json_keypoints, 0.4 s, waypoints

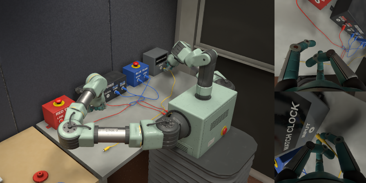R 652 -568 55, 58 0 -82, -82 0 -58, 19, tips 0 28 100, 11 2 146, -13 3 148. L 517 193 166, 43 -25 -87, 75 -44 50, 34, tips 0 -29 102, 20 -12 147, -20 -11 146. Base. Camera -485 952 1027, 58 -62 -53, -73 -69 1
{"right": {"points": [582.7, -567.8, 153.1, 667.5, -567.7, 66.1, 635.9, -567.6, 43.8], "thumb": [0.0, 27.7, 100.4], "index": [10.9, 1.7, 146.5], "middle": [-13.0, 2.7, 147.7]}, "left": {"points": [464.8, 223.2, 269.6, 536.8, 181.5, 179.1, 496.8, 205.2, 152.2], "thumb": [0.0, -28.7, 102.2], "index": [19.9, -11.6, 146.5], "middle": [-19.9, -11.0, 146.3]}, "base": [0.0, 0.0, 0.000]}

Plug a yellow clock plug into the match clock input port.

{"right": {"points": [598.9, -567.4, 154.7, 673.8, -566.9, 60.2, 653.9, -567.1, 47.4], "thumb": [0.0, 27.7, 100.3], "index": [-2.7, -0.3, 139.9], "middle": [1.3, 0.2, 140.6]}, "left": {"points": [464.7, 222.8, 269.5, 537.4, 181.2, 179.4, 496.5, 205.3, 151.9], "thumb": [0.0, -28.0, 101.2], "index": [20.6, -11.0, 145.9], "middle": [-20.6, -11.0, 146.2]}, "base": [-0.1, 0.1, 0.000]}
